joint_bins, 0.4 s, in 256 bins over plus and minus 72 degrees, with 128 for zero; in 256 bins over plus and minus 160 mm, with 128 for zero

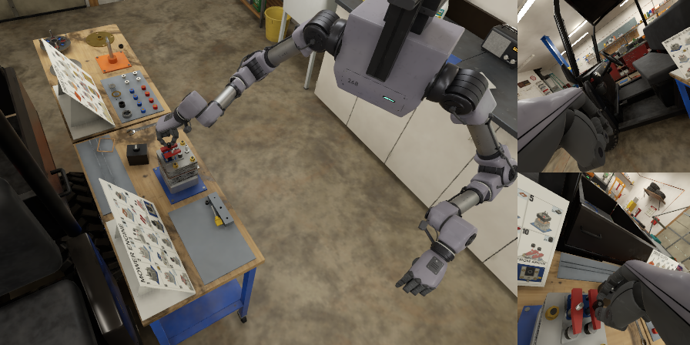R joints -9 43 98 9 -71 69, 415 -582 218, 0 1 -100, 54 -84 -1, 1, tips 13 35 124, 21 59 125, 5 45 64, -12 43 57, -28 40 51. L joints -25 42 124 23 -36 24, 435 359 280, 32 -14 -94, -94 9 -34, 0, tips 21 -44 80, 20 -47 125, 5 -44 74, -11 -40 66, -27 -37 60. Torso joints 676. Base. Camera 1036 167 1256, -55 -30 -78, -57 81 9

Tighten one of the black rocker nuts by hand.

141 117 121 114 106 146 0 128 127 128 128 128 128 128 128 127 128 128 128 128 128 128 128 128 128 128 128 128 0 128 128 128 128 128 128 128 128 128 128 128 128 128 128 128 128 128 128 128
